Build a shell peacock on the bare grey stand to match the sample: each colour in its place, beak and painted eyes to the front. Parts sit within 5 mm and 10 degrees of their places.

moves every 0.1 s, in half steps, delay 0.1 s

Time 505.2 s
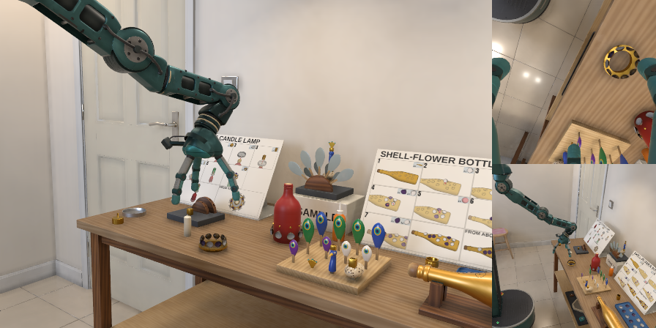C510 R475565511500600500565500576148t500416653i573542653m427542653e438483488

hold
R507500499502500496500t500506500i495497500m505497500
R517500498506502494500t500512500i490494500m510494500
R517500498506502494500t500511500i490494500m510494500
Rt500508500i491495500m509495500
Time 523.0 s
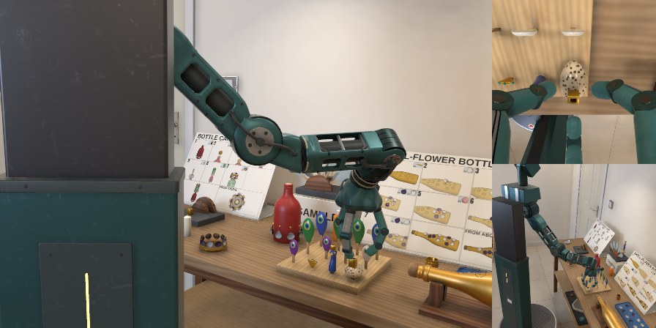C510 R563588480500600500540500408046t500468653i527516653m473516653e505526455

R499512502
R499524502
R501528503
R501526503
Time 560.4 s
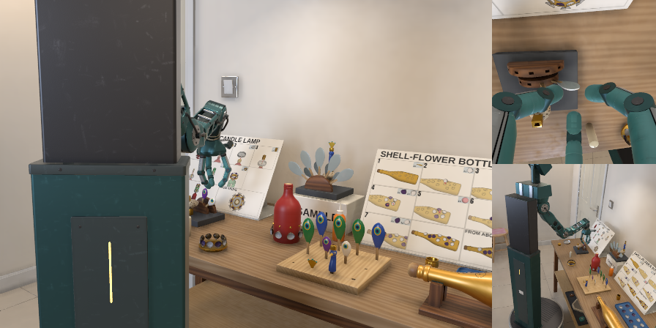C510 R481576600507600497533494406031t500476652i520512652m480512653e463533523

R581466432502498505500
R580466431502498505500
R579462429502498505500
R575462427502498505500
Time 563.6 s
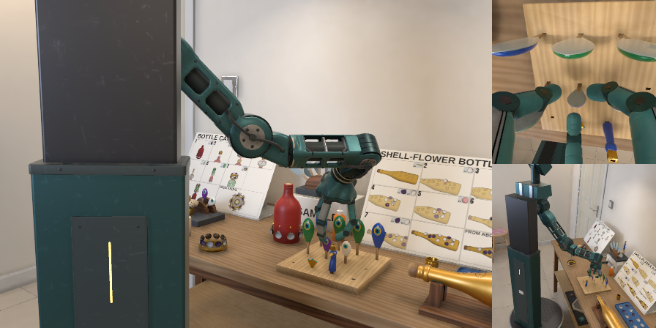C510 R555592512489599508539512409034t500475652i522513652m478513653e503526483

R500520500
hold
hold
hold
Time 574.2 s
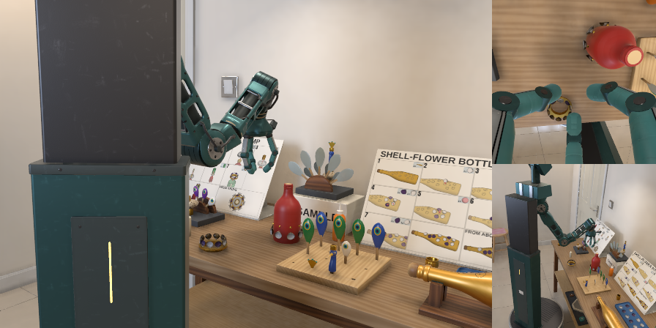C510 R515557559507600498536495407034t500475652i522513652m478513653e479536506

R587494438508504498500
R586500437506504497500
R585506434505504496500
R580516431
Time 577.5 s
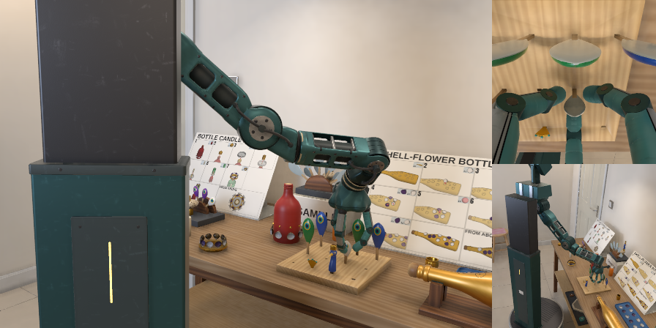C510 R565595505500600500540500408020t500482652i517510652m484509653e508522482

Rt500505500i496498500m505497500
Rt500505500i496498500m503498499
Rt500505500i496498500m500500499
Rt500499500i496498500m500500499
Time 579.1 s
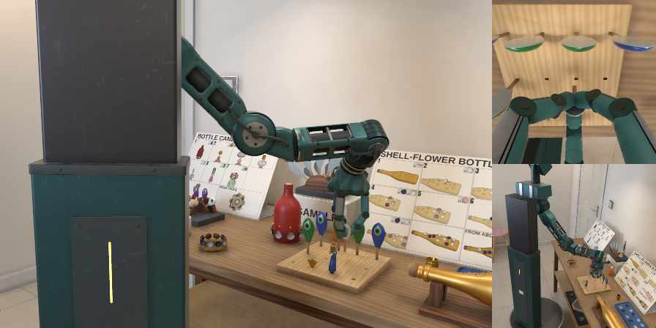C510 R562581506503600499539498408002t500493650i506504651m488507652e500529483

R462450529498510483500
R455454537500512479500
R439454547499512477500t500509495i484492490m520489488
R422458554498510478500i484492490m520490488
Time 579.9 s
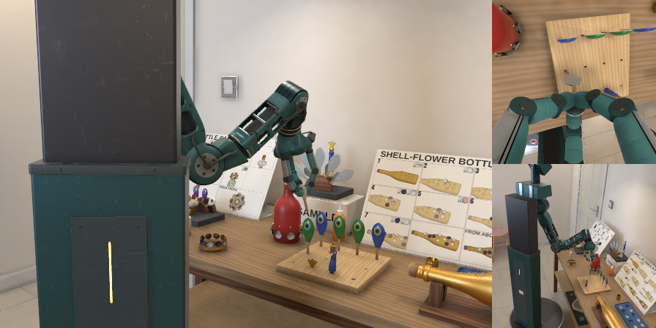C510 R533563524530595492526484405002t500493650i506504651m488507652e471544489

R400498544489500492500i484493490m520490487
R399502541488498493500i484493490m520490487
R397506540485498494500i484494490m520490488
R399510541485498494500i484494490m520490488
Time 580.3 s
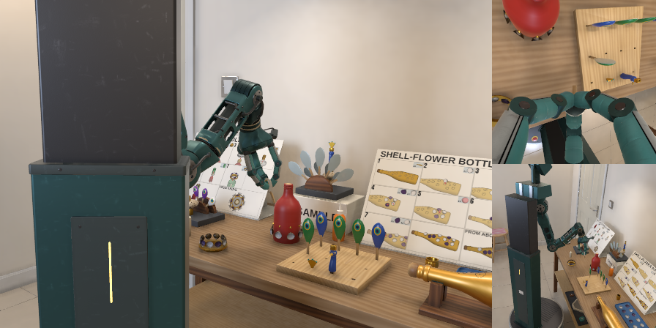C510 R512562534537592484526473407002t500493650i506504651m488507652e458547491

R399512541485498494500i484494490m520490488
R400514544483500493500i484494490m520490487
R400516547482500491500i484494490m521490487
R401516549485500490500i484494490m521490487
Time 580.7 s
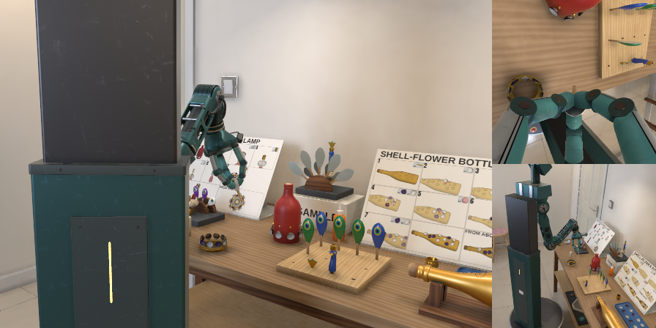C510 R490565543542586472524460412002t500493650i506504651m488507652e451547495

R402516552485500490500i484494490m521490487
R403514555482502491500i484495490m521491487
R405514556482502491500i484495490m521491487
R405512556483502489500i484495490m521491487
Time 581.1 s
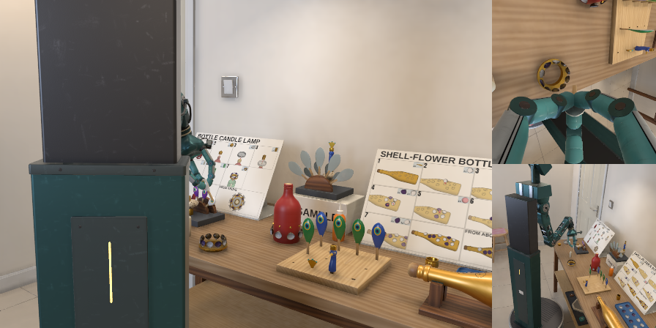C510 R469568555549578461519447418002t500493650i506504651m488507652e443544506

R405508556483504489500i484495490m521491487
R413504553487504491500i484495490m521491487
R425504551492500494500i484495490m521491487
R444502541496500495500i484495490m521491487
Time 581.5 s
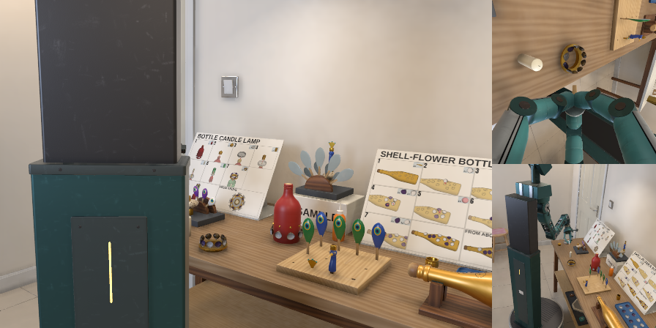C510 R449570567554568451512436424002t500493650i506504651m488507652e433535521

R464498526i484496490m522491486
R480498512i484496490m522491486
Ri484496490m522491486
R499500502i484496490m522491486
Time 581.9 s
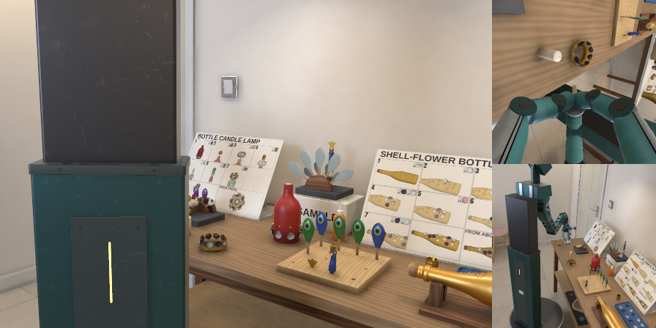C510 R442569572555566450511434425002t500493650i506504651m488507652e430532525

Ri484496491m522491487
Ri484496491m522491487
Rt500508495i484496490m522491486
Ri483496490m522491486
Ri483496490m522491486 B508500500
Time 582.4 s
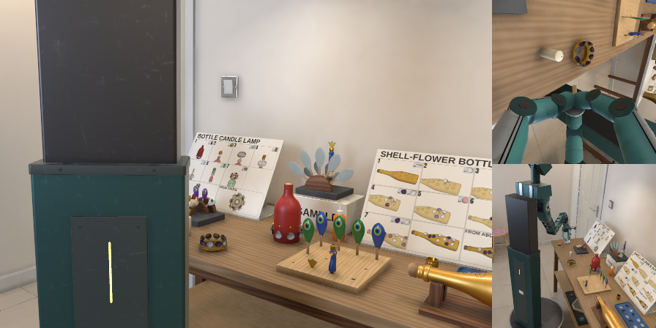C510 R442570572555567450511435425002t500493650i506504650m488507652e430532525

Rt500508496i484497491m522491486 B522500500
R500502504i484497491m522491486 B536500500
Ri484497491m522491486 B547500500
Ri484497491m522491486 B555500500
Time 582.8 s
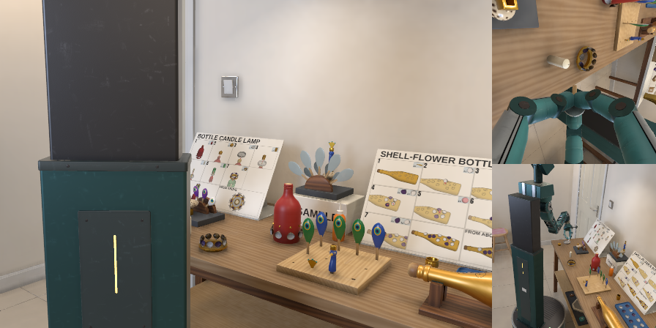C510 R441569585555567450511435425002t500493650i506504651m488507652e429532539

Ri484497491m522491486 B557500500
Ri483497491m523491486 B555500500
Ri483497491m523491486 B549500500
Ri483497491m523491486 B539500500
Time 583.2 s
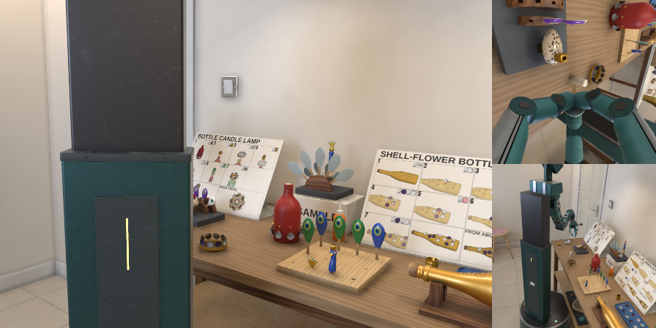C510 R440570610555567450511435425002t500493650i506504651m488507652e428532563

Ri483497491m523491486 B525500500
Ri483497491m523491486 B510500500
Ri483497491m523491486
Ri483497490m523491485
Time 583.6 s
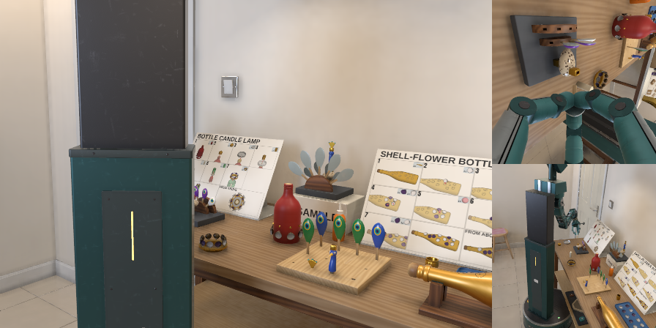C510 R439570617555567450511434425002t500493650i506504651m488507652e428532570

Ri483497490m523491485
Rt499507496i483497491m523491485
Ri484498491m523491485
Ri484498491m523491485
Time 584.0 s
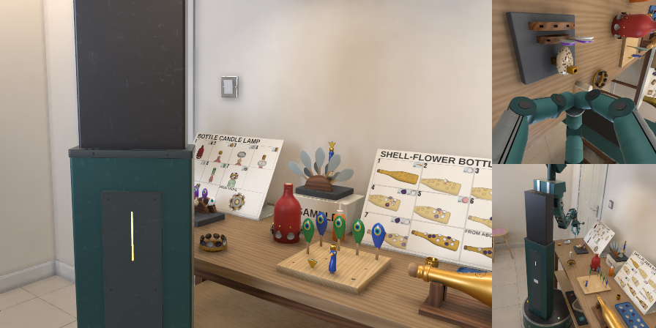C510 R439570616555567450511435425002t500492650i506504651m488507652e428532569

Ri484498491m523491485
Ri484498491m523491485
Ri484498491m523491485
R501502503i484498491m523491485
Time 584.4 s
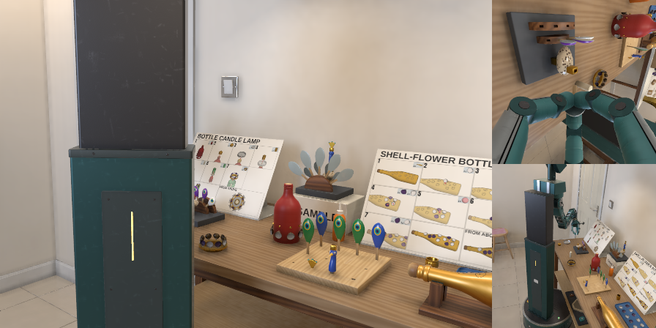C510 R439569616555567450511435425002t500492650i506504651m488507652e428532569

R504508505i484498491m523491485
R508514506i484498491m523491485
R515526515i484498492m524491485
R520540526t499507497i484498492m524491485
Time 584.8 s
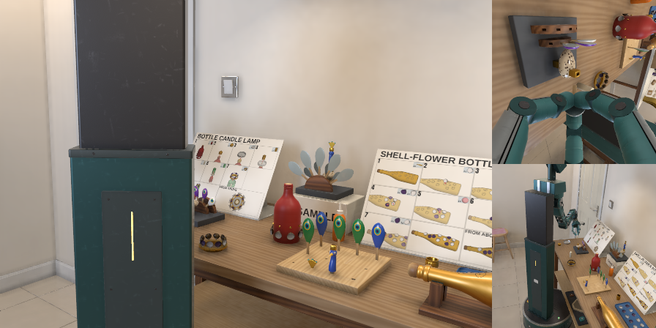C510 R441573618555567450511435425002t500492650i506504651m488507652e428531570

R525550534i484498492m524491485
R526554536i483498491m524491485
R525548525i483498491m524491485
R524540510i483498491m524491485
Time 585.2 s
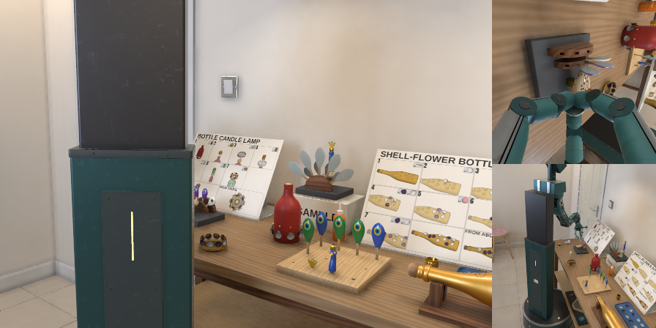C510 R447584624555566449511434426002t500493651i506504651m488507652e430527576

R519528499i483498491m524491485
R514516496i483498491m524491485
R506508497i483498491m524491485
Rt499506496i483498491m524491484
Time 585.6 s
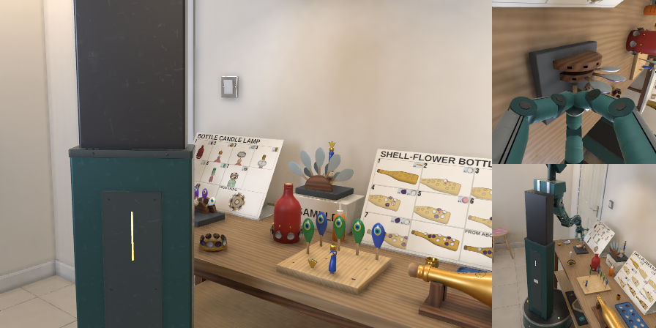C510 R450588624555567450511435425002t500493651i506504651m488507652e432528576

Rt499506496i483498491m524491484
Ri483498491m524491485
R501500498t499506497i483499491m524491484
R504502500503496499500t499506497i483499491m524491484
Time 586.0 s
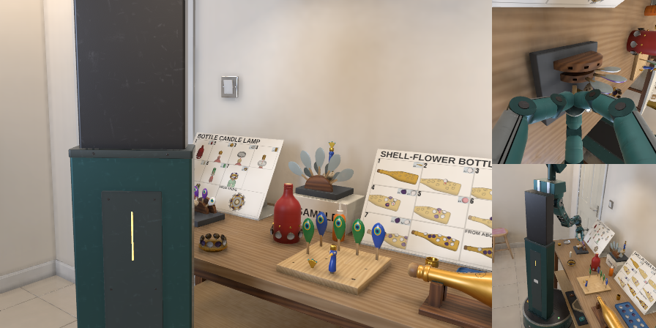C510 R450588624555567450511435425002t500492650i506504651m488507652e432528575

R509504500505494498500t499506497i484499491m524491484
R508504498505494498500t499506497i484499492m524491484
R507506495t499506497i484499492m524491484
R507508495t499506497i484499492m524491484
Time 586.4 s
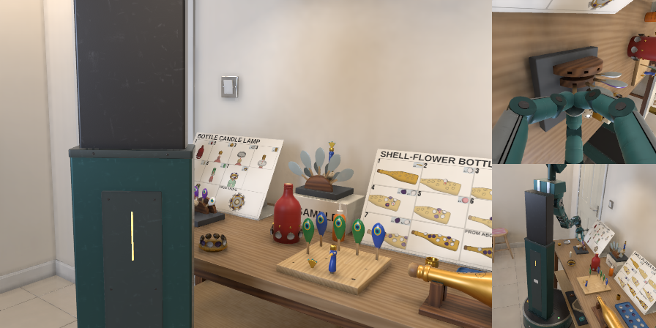C510 R451589624557568454514437423002t500492650i506504651m488507652e433531572

R507508495t499506497i484499492m524491484
R507508495t499506497i484499492m524491484
R507508495t499506497i484499492m524491484
R506508494t499506497i484499492m524491484
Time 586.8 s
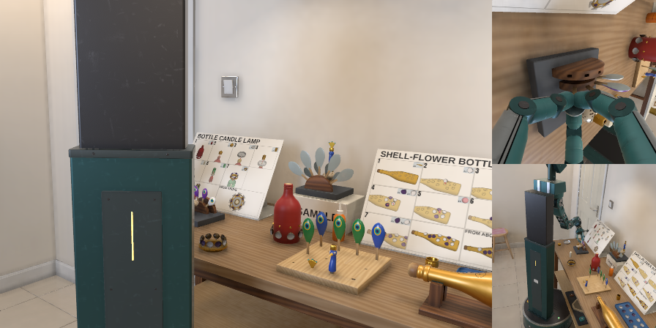C510 R453591622558568454513437424002t500492650i506504651m488507651e433532571

R506506494t499506497i484499492m524491484
R506506497t499506497i484499492m524491484
R504504497t499506497i484499492m524491484
Rt499506497i484499492m524491484
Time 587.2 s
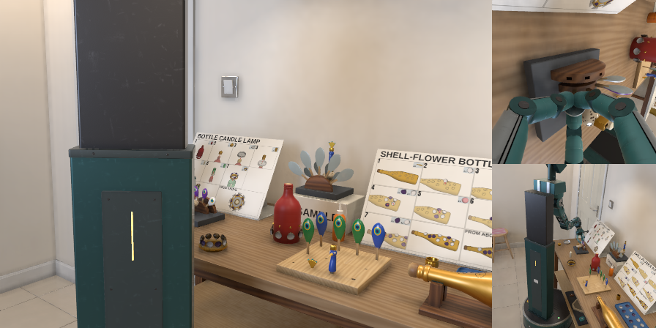C510 R454592622557568454513437424002t500492650i506504651m488507651e434533570

Rt499506497i484499492m524491484
Rt499506497i484499492m524491484
Rt499505498i489497494m519493489
Rt500502499i496500498m507498497
Rt500499500i501500500m499500500
Rt500498500i501501500
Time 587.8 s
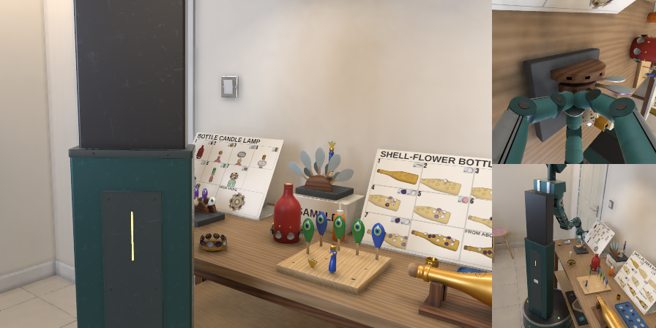C510 R454592622558568454513437424005t500492651i507504651m487508652e434533570

Rt500498500i502501500m499500500
Rt500498500i502501500m499501499
Rt500493500i507504500m496502499
Rt500489501i511506501m491505500
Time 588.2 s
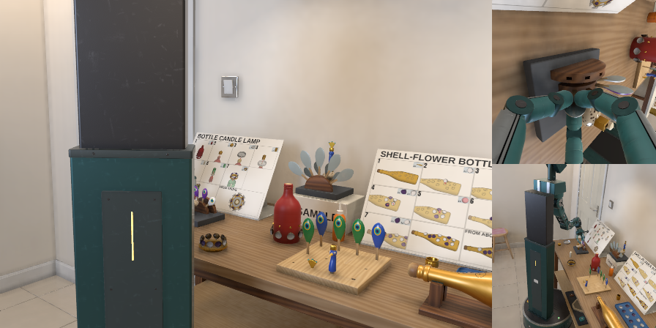C510 R454592621558568454513437424011t500488651i510506651m485509652e434533570

Rt500490501m493504500
Rt500494501m497502501
Rt500497501i503502501m501500501
R496492503
